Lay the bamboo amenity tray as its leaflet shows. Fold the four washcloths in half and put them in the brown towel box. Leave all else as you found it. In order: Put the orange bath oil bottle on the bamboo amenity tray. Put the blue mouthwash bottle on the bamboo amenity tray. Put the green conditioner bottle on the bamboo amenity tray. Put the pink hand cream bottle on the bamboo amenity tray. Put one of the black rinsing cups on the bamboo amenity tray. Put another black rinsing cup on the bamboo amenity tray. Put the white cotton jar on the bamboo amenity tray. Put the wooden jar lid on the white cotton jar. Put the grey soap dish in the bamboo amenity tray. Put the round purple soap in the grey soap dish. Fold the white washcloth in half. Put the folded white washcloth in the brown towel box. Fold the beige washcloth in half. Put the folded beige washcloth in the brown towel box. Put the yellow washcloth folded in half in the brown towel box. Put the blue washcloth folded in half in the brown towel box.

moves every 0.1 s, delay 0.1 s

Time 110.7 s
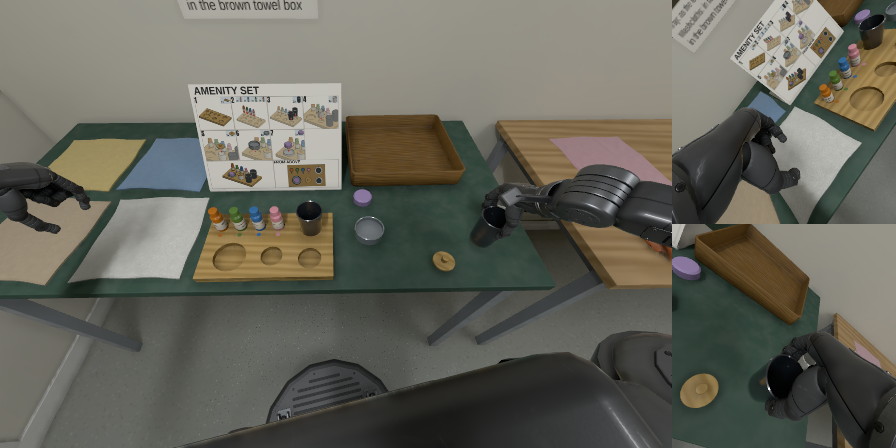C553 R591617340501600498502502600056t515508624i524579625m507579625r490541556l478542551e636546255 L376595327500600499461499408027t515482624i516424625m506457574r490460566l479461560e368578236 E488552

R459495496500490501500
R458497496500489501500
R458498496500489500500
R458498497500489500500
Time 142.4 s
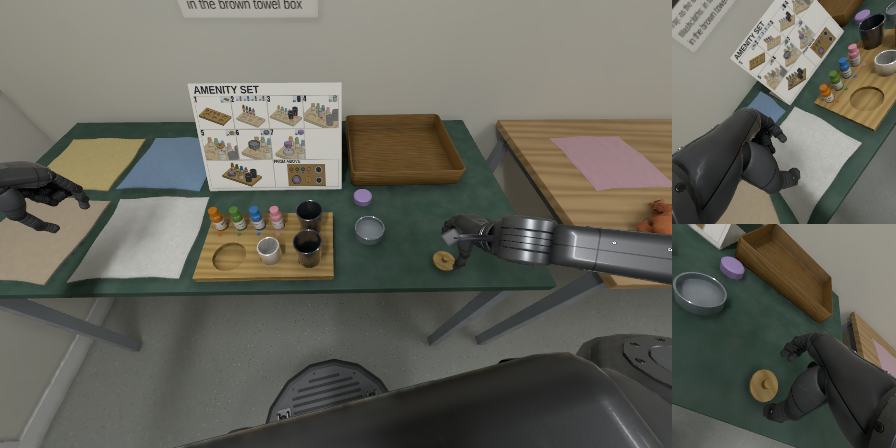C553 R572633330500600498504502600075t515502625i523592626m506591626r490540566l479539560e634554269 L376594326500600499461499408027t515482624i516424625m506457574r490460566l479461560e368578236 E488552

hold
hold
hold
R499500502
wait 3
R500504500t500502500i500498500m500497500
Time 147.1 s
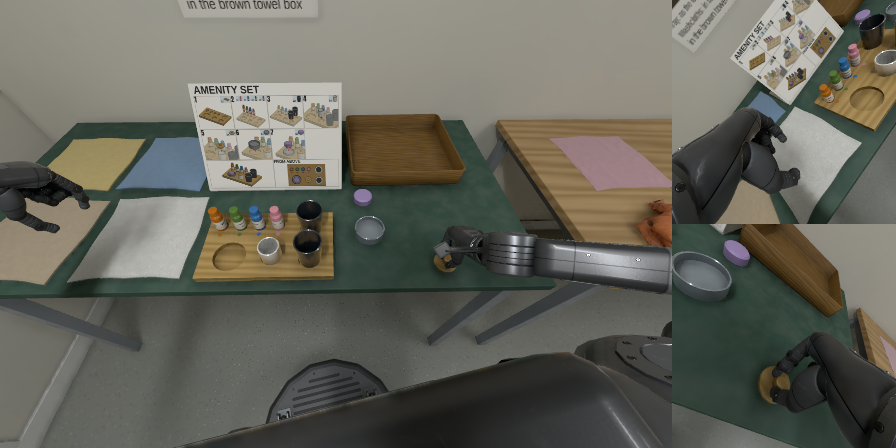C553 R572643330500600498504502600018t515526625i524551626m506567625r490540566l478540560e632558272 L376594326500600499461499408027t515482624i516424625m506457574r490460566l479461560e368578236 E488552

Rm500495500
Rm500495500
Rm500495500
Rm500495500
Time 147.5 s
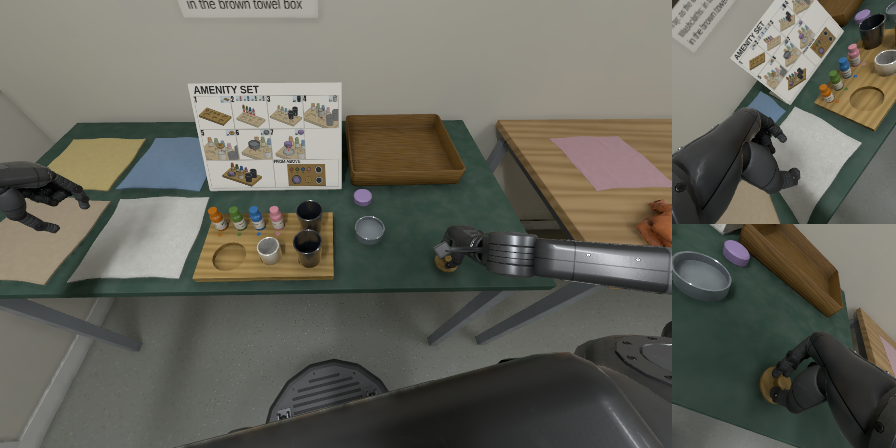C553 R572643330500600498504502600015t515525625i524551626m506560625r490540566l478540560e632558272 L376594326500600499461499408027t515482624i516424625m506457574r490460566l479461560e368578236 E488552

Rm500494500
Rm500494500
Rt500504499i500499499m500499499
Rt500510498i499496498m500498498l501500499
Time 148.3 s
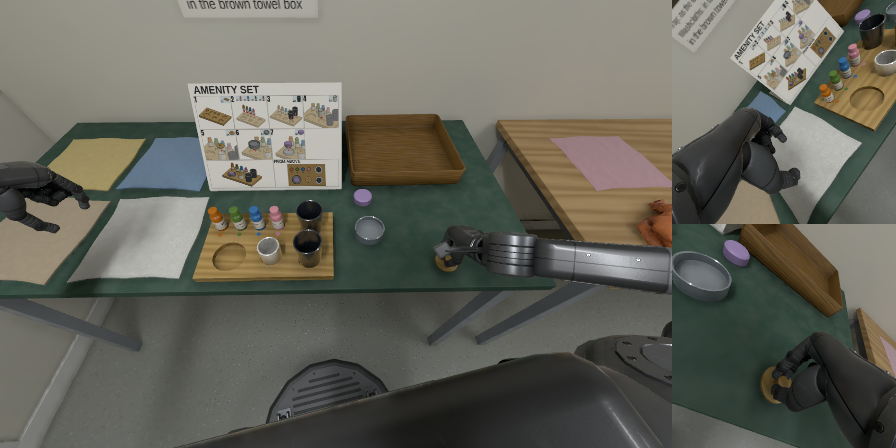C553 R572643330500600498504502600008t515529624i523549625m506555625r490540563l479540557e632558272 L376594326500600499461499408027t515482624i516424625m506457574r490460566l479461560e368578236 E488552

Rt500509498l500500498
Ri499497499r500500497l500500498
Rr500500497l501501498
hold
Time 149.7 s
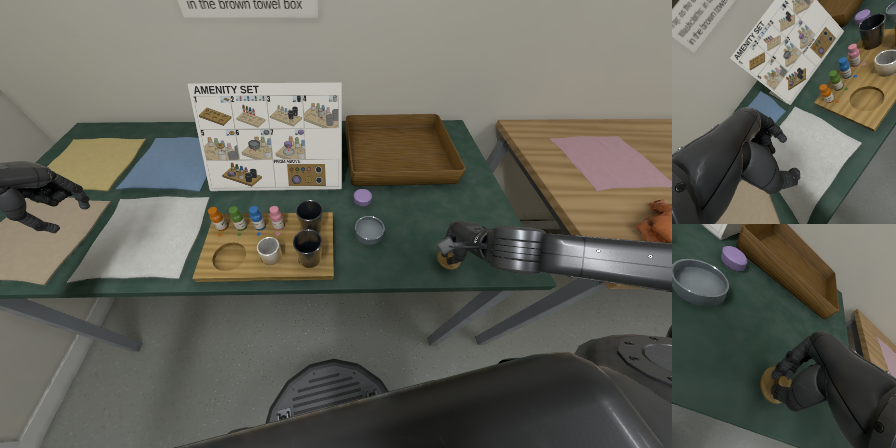C553 R572638330500600498504502600007t515529624i524548625m506555625r490542556l478542551e633556270 L376594326500600499461499408027t515482624i516424625m506457574r490460566l479461560e368578236 E488552

R500491501
hold
hold
hold
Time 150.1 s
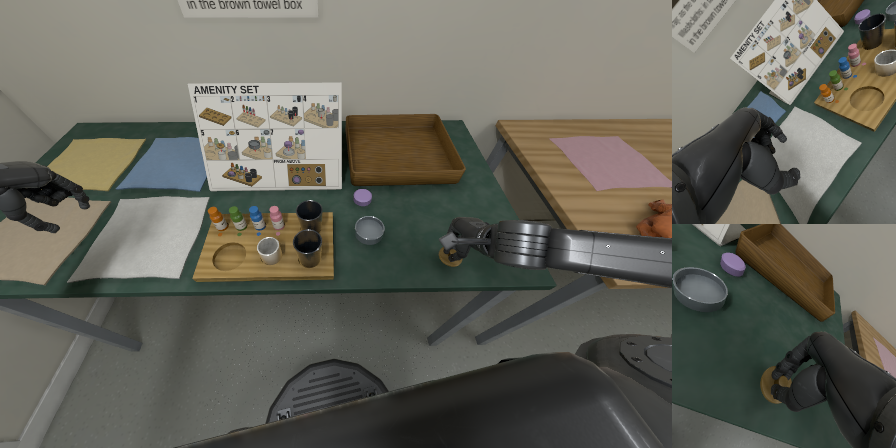C553 R572635330500600498504502600007t515529624i524548625m506555625r490542556l478542551e633555270 L376594326500600499461499408027t515482624i516424625m506457574r490460566l479461560e368578236 E488552

R496495500
R491490500500499500500t499509498r500501499
R486484501500497500500
R482480502500496500500
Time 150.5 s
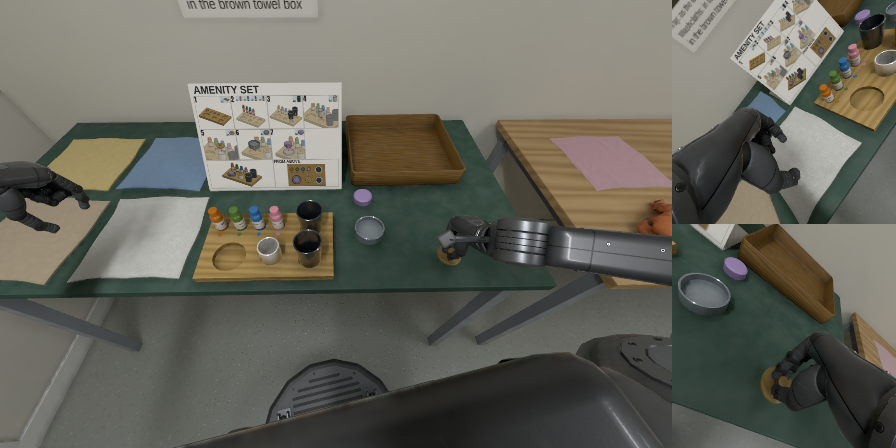C553 R570633330500600498503502600007t515529624i524548625m506555625r490542556l478542551e633555270 L376594326500600499461499408027t515482624i516424625m506457574r490460566l479461560e368578236 E488552

R477477502500495500500
R471475502500494500500
R466477501500493500500e490512524
R464481501500493500500
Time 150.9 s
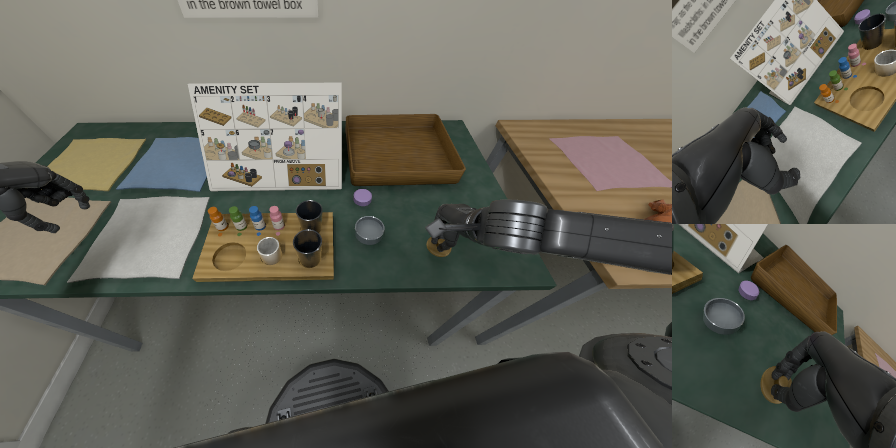C553 R560623331500600498495502600007t515529625i524548625m506555625r490543556l478542551e632558274 L376594326500600499461499408027t515482624i516424625m506457574r490460566l479461560e368578236 E488552

R462485501500493500500
R460488501499492500500
R459490500500492500500
R459491500500492500500
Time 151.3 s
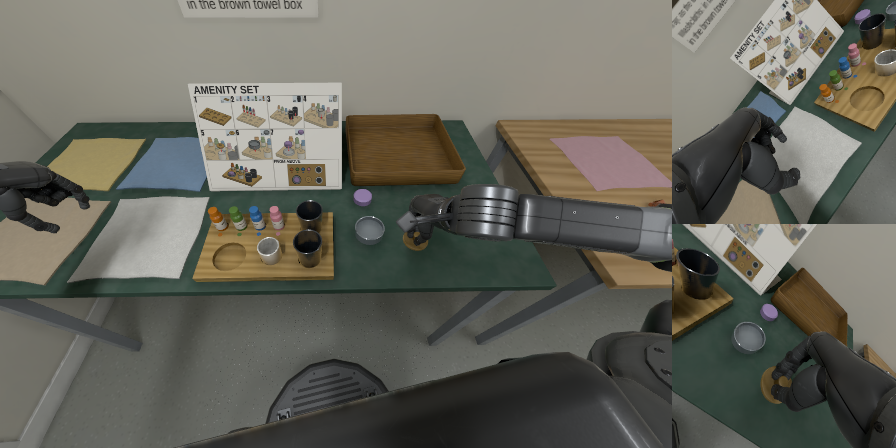C553 R544618331501600498485502599007t515529625i524548625m506555625r490543556l478542551e625565287 L377595326500600499461499408027t515482624i516424625m506457574r490460566l479461560e368578236 E488552

R459491501500492500500
R458490503500492500500e467511536
R457491503500492500500
R457491502500492500500
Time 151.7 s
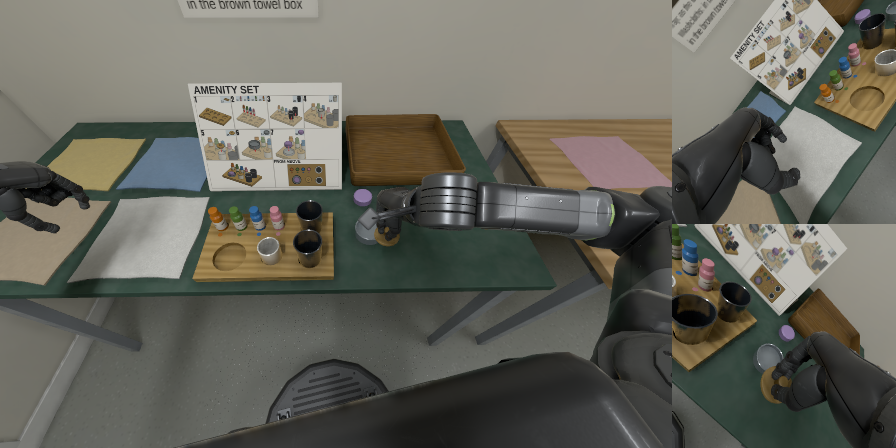C553 R525614332501600498472502596007t515529625i524548625m506555625r490543556l478542551e610572305 L377595326500600499461499408027t515482624i516424625m506457574r490460566l479461560e368578236 E488552

R457493500500492501500
R458494499500492501500
R457496499500492500500
R456496499500493500500e458503522
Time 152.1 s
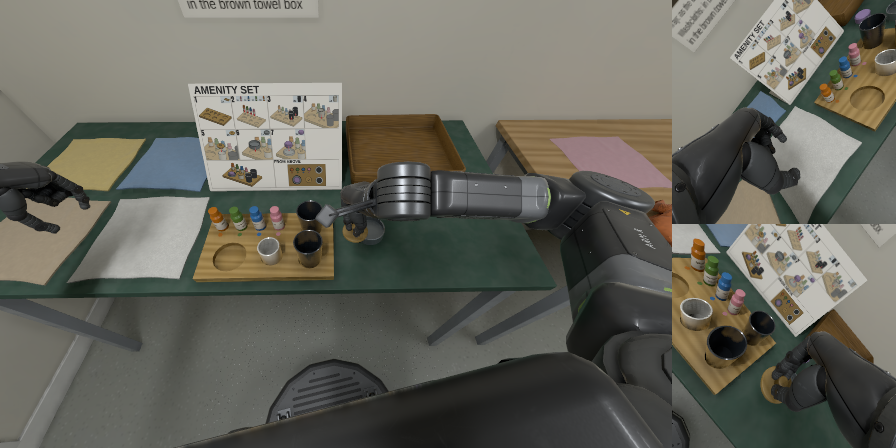C553 R510612332501600498463503593007t515529625i524548625m506555625r490543556l478542551e598575314 L377595326500600499461499408027t515482624i516424625m506457574r490460566l479461560e368578236 E488552

R455497499501493501500e457501520
R457498500501494501500
R459500501500494500500t500510497
R460500502500494500500
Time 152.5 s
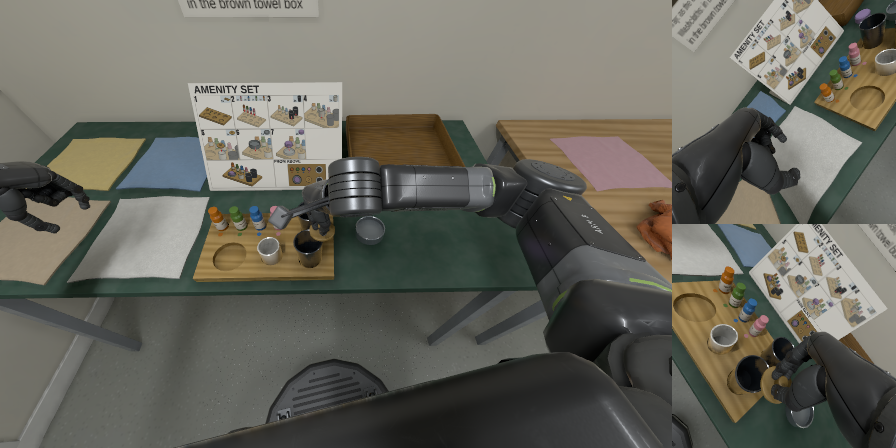C553 R491611333501600498455502589007t515529625i524548625m506555625r490543556l478542551e581576322 L377595326501600499461499408027t515482624i516424625m506457574r490460566l479461560e369578236 E488552

R459501501500494501500
R458501499500495501500
R460501499501496501500e462499505
R463502499501496501500
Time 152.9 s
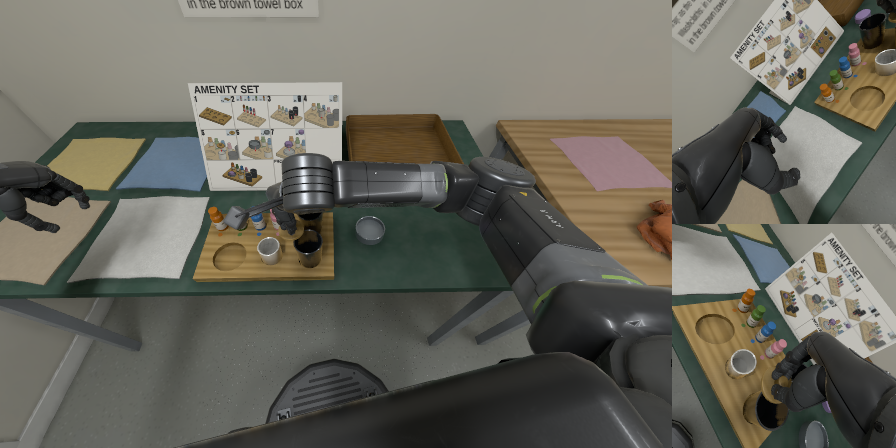C553 R474612333502600498448503585007t515529624i524548625m506555625r490543556l478542551e565577325 L377595326501600499461499408027t515482624i516424625m506457574r490460566l479461560e369578236 E488552

R467505499501496501500t500511497i498497499
R472508499500497500500t500512496i498496498m500492496
R484514499500498500500t500513496i498495498
R494518498t500511497i499496498
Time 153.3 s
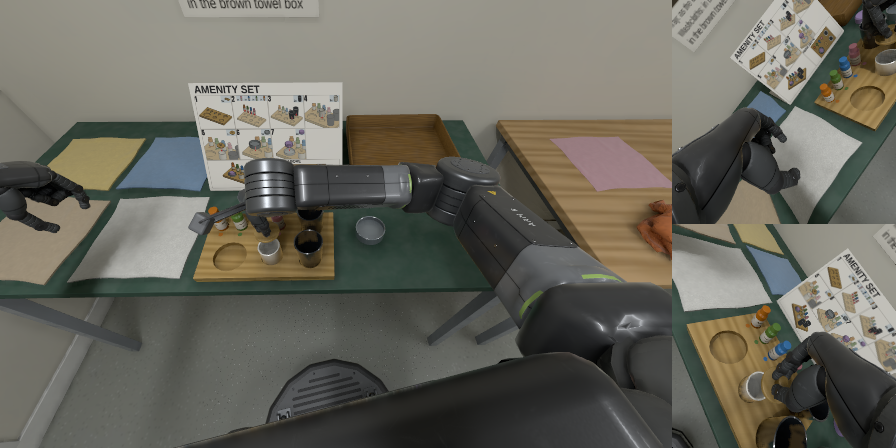C553 R461615333502600498444503583007t514530624i523547624m506555625r490543556l478542551e553578326 L377595326501600499461499408027t515482624i516424625m506457574r490460566l479461560e369578236 E488552

R500519498t500509498i500498499m500494497
R501517499
R501514500
R501510500
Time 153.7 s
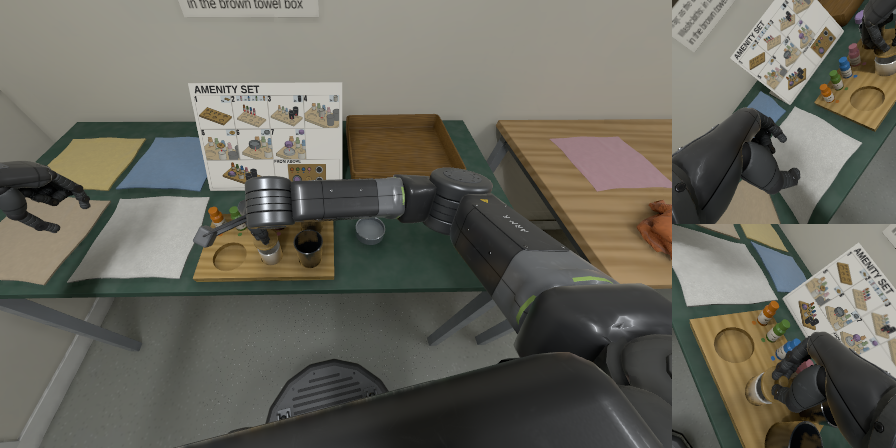C553 R460622333502600498443502582007t514529624i523547624m506556625r490543556l478542551e552582324 L377595326501600499461499408027t515482624i516424625m506457574r490460566l479461560e369578236 E488552

R501505499
hold
hold
hold
hold
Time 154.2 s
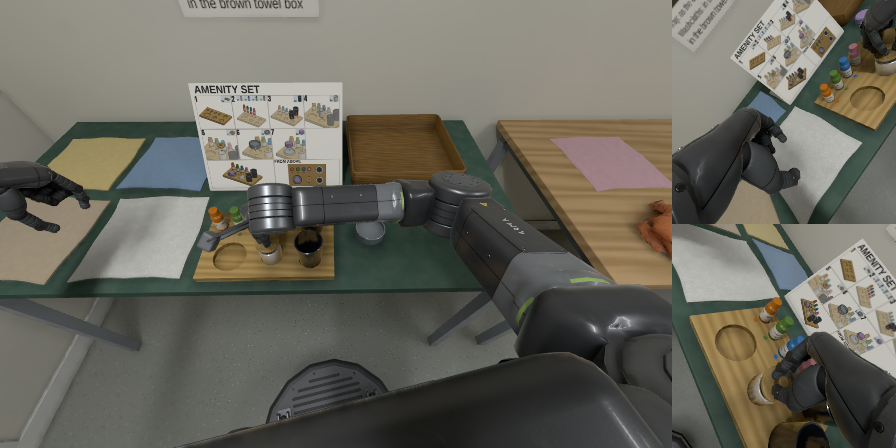C553 R460625333502600498443502582007t514529624i523547624m506556625r490543556l478542551e552583324 L377595326501600499461499408027t515482624i516424625m506457574r490460566l479461560e369578236 E488552

hold
R502498499
hold
R502498499
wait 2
R501499499
R501501499
R501502499
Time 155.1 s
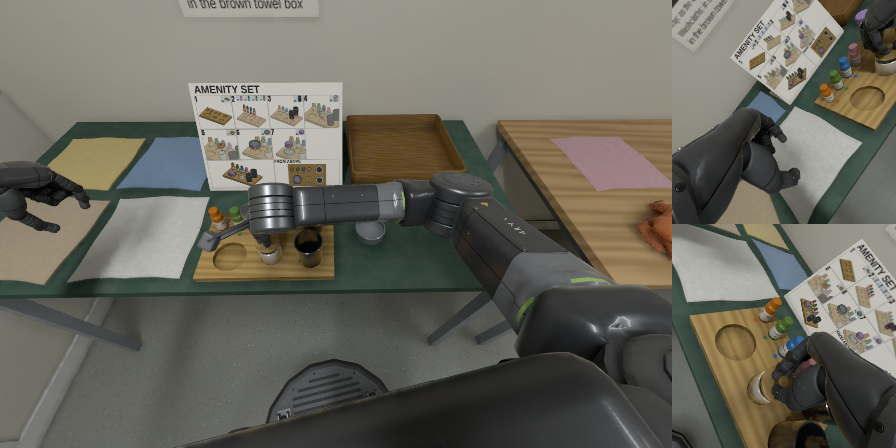C553 R461625333502600498443502582007t514529624i523547624m506556625r490543556l478542551e552583324 L377595326501600499461499408027t515482624i516424625m506457574r490460566l479461560e369578236 E488552

R501503500e499498500
R501502500
R501502499
R501502498
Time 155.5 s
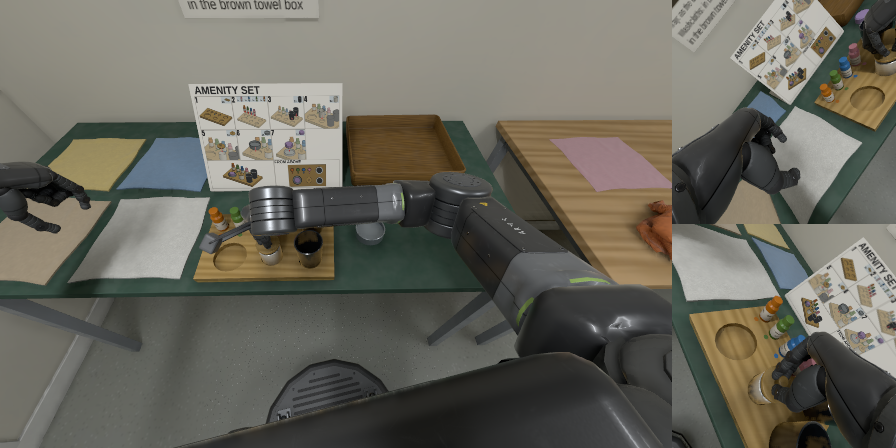C553 R461626333502600498443502582007t514529624i523547624m506556625r490543556l478542551e552583324 L377595326501600499461499408027t515482624i516424625m506457574r490460566l479461560e369578236 E488552

R501501499
R501501499
hold
R502501500
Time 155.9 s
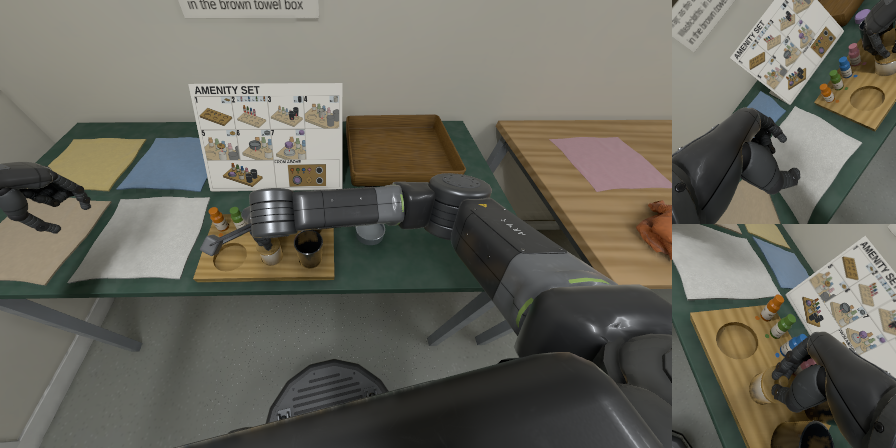C553 R461627333502600498443502582007t514529624i523547624m506556625r490543556l478542551e552584323 L377595326501600499461499408027t515482624i516424625m506457574r490460566l479461560e369578236 E488552

hold
hold
R501500499
hold
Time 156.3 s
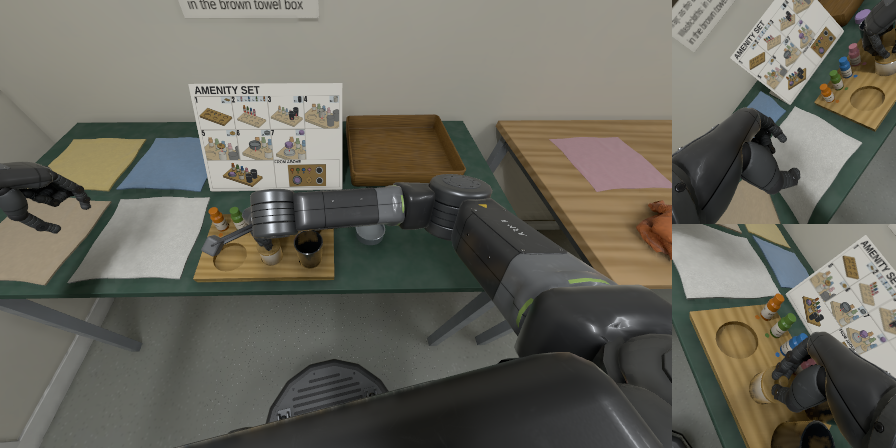C553 R461628333502600498443502582007t514529624i523547624m506556625r490543556l478542551e553584323 L377595326501600499461499408027t515482624i516424625m506457574r490460566l479461560e369578236 E488552

R502501499
hold
hold
R501500499t501509498m500492497
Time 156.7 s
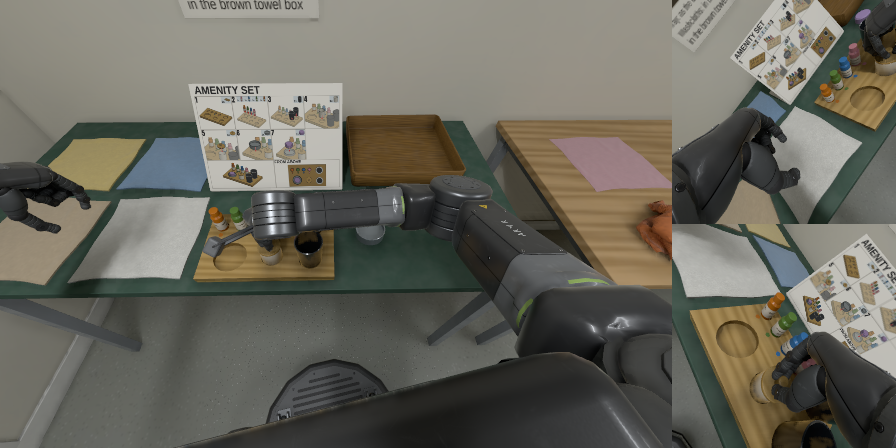C553 R461628333502600498443502582007t514529624i523547624m506556626r490543556l478542551e553585323 L377595327501600499461499408027t515482624i516424625m506457574r490460566l479461560e369578236 E488552

R500501500
hold
R501499499t501511497
Rt501512496i499497499m499493496
hold
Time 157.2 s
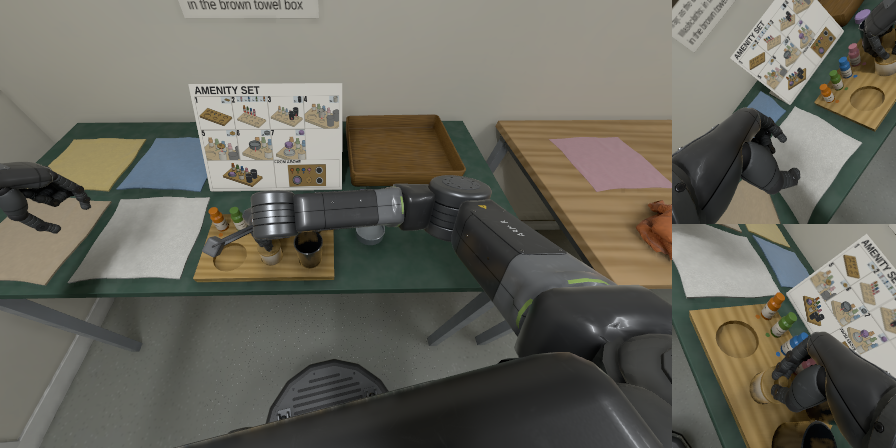C553 R461629333502600498443502582007t515529624i523547624m507555626r490543556l478542551e553585323 L377595327501600499461499408027t515482624i516424625m506457574r490460566l479461560e369578236 E488552

Rt501512497
hold
hold
Rt501509498i499498499m499493497
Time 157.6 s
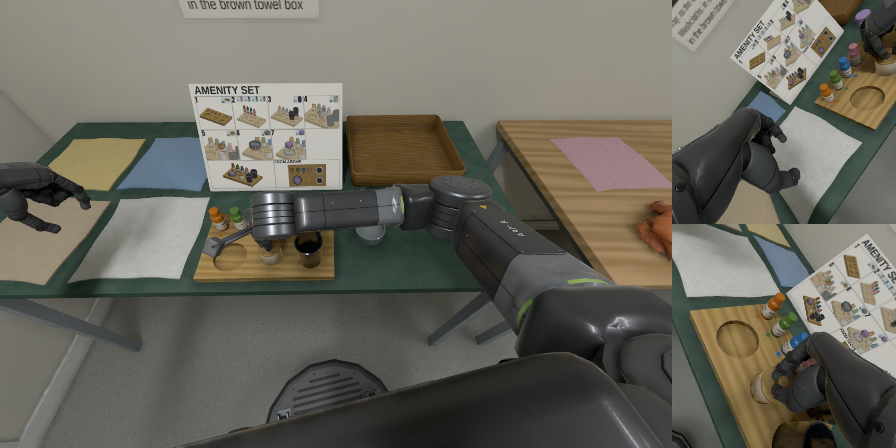C553 R461629333502600498443502582007t515529624i523547624m507555625r490543556l478542551e553585323 L377595326501600499461499408027t515482624i516424625m506457574r490460566l479461560e369578236 E488552

Rt500503499i500499500m500497499
Rt500499500i500501500m500501500
Rt500499500i500501500
Rt500498500i500504501m500502500
Rt500498500i500503500m500503500
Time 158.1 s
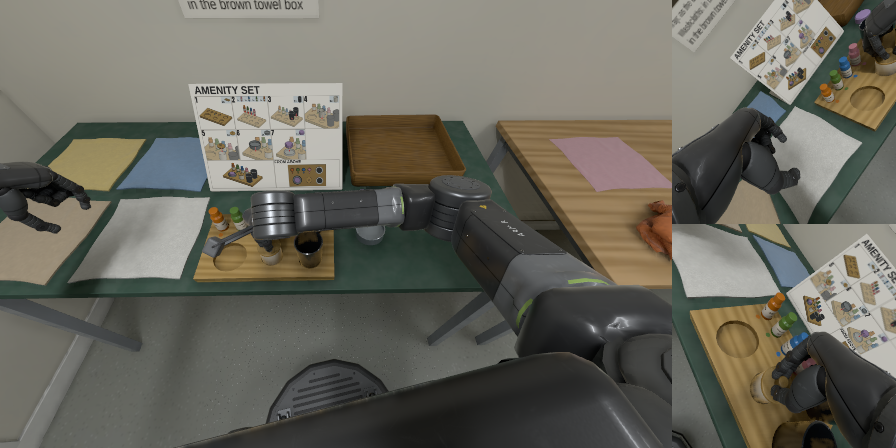C553 R461629333502600498443502582010t515528624i524549625m507557625r490543556l478542551e553585323 L377595327501600499461499408027t515482624i516424625m506457574r490460566l479461560e369578236 E488552

Rt500495500i501509501m500507500r500500501l500500501
Rt500490500i501517500m500514500r500498504l500498504
Rt500484500i501522501m500517500r500497505l500499503
Rt500486500i501519500m500514500r500498506l501498505
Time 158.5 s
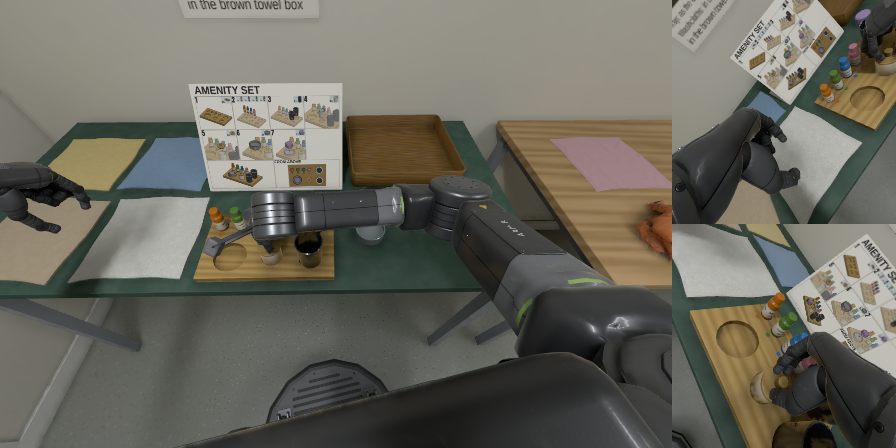C553 R461629333502600498443502582034t515518624i524565625m507570625r490541559l478540554e553585323 L377595327501600499461499408027t515482624i516424625m506457574r490460566l479461560e369578236 E488552

Rt500494500i500518499
Rt500501500i499508499l500500503
Rt500504500i499502500r500500502l500500503
Rt500504500r500500502l500500502
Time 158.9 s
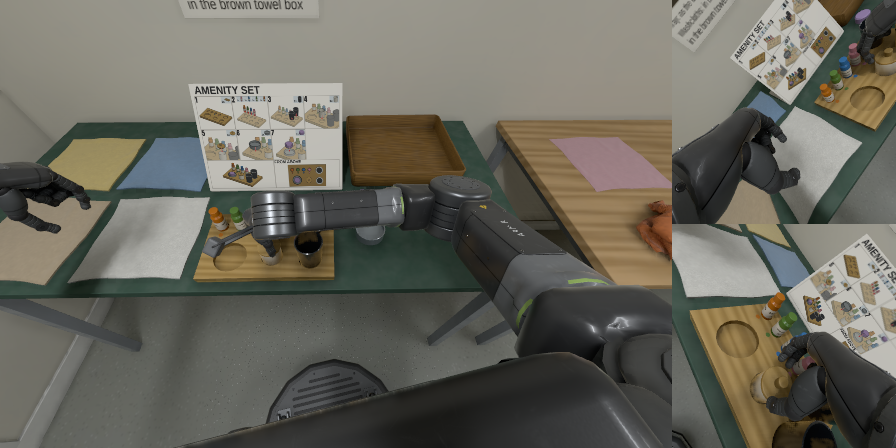C553 R461629333502600498443502582050t515513624i524580625m507578625r490540563l478540557e553585323 L377595326501600499461499408027t515482624i516424625m506457574r490460566l479461560e369578236 E488552

Rr500500502l501499502
Rr500500502
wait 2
R500490499t500495500i500505500m500505500
R500481499t500489500i500511500m500511500
R501471500t500484500i500516500m500516500
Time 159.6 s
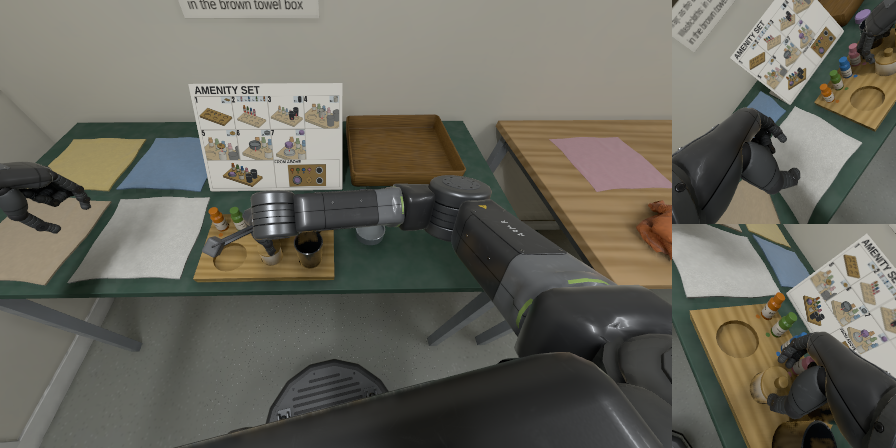C553 R461628333502600498443502582048t515515624i524578625m507578625r490540566l479539559e553584323 L377595326501600499461499408027t515482624i516424625m506457574r490460566l479461560e369578236 E488552

R506468500t500482500i500515500m500518500
R519468505500502500500t500482499i500516499m500518500
R534476509500504500500i500512499m500513500
R545484512500505500500e539489502
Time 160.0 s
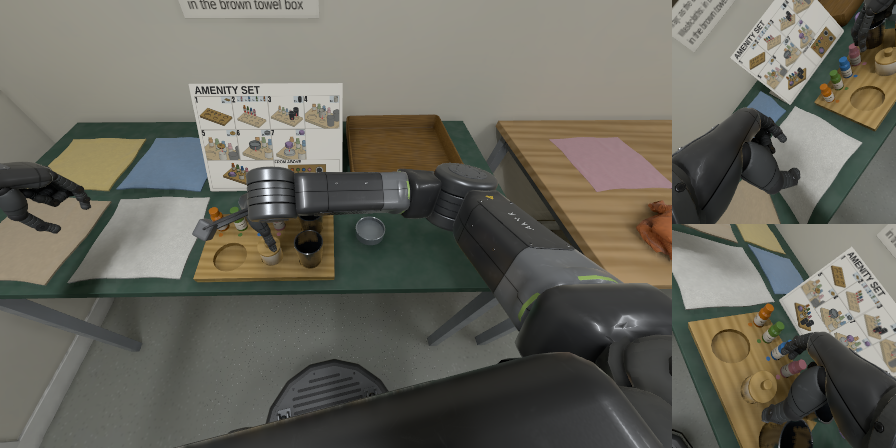C553 R463616334501600498444502583089t515494624i524598625m507599626r490540566l479539559e554579325 L377595326501600499461499408027t515482624i516424625m506457574r490460566l479461560e369578236 E488552

R548489512500505500500
R548493513499505500500t500499500
R546496513499505500500
R546498513500506500500
